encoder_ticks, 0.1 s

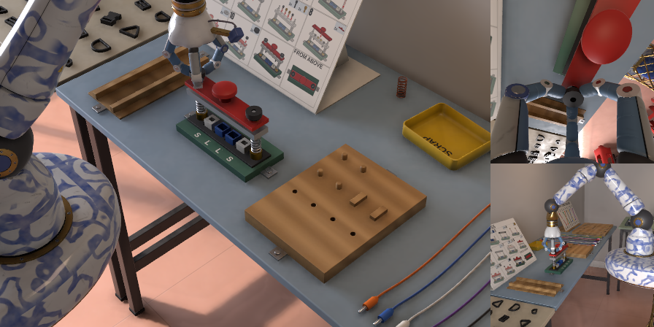R joints 16 36 40 105 -30 50 -133, 503 113 116, 1 -1 -100, -99 13 -1, 23, tips 0 -19 131, 19 10 131, -15 9 130. Torso joints 534. Base. Camera -204 -871 988, 47 57 -67, 74 -67 -5
2228,2458,2504,3239,1701,2619,531,23,0,-19,131,19,10,131,-15,9,130,534,0,0,2048

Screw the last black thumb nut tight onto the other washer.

2175,2435,2432,3238,1761,2606,795,7,0,-10,126,3,2,121,-3,2,122,534,0,0,2048
